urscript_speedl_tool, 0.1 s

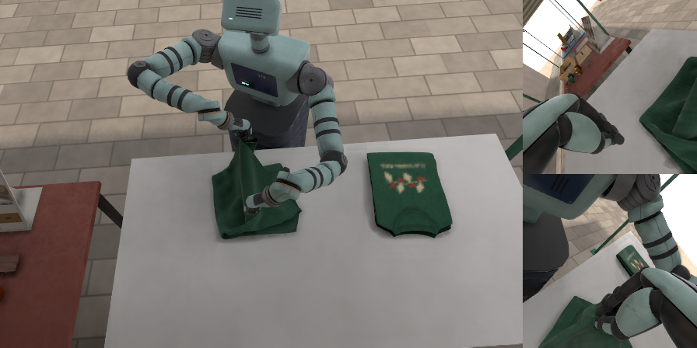R -104 1042 756, -1 100 1, 99 0 14, 0, tips 11 28 104, 18 38 104, 3 39 104. L -53 1041 462, 0 100 0, 100 0 7, 0, tips 9 -44 102, 17 -36 103, 3 -47 105. Base. Camera 1284, -3 87 50, 100 4 0

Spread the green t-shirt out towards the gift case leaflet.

speedl(in_tool([-0.002, -0.011, 0.002, -0.02, 0.00, 0.00]), a=5) # right
rq_move(254) # right
set_thumb([0.000, 0.000, 0.000]) # right
set_index([0.000, 0.000, 0.000]) # right
set_middle([0.000, 0.000, 0.000]) # right
speedl(in_tool([-0.003, -0.011, 0.002, -0.03, 0.00, 0.00]), a=5) # left
rq_move(255) # left
set_thumb([0.000, 0.000, 0.000]) # left
set_index([0.000, 0.000, 0.000]) # left
set_middle([0.000, 0.000, 0.000]) # left
set_base([0.109, -0.190, -0.01])
